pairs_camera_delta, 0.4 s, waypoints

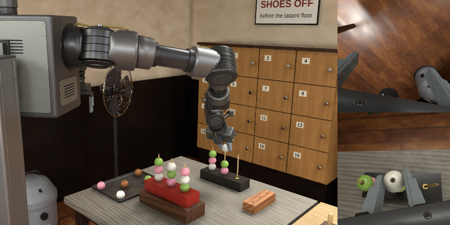R 238 147 1587, 31 66 68, 85 12 -51, 30. L -414 -16 1734, -1 97 23, -99 -4 15, 110. Camera 658, 1 -97 -23

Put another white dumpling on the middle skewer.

R: position x=-1 y=+3 z=+1 grip=-9 | L: position x=+0 y=+0 z=+0 rotation rx=+0.0 ry=-0.1 rz=+0.0
